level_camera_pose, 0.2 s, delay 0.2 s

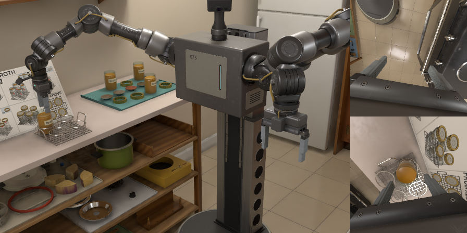R -604 674 1732, 0 100 0, -53 0 84, 80. L 288 573 1068, 0 100 0, 70 0 -71, 110. Base. Camera 801, -1 39 92, 100 4 0
R349668683500600500447500584080 L572643517500600500570500429110 B500500500

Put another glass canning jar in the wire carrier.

R358664703500600500446500584084
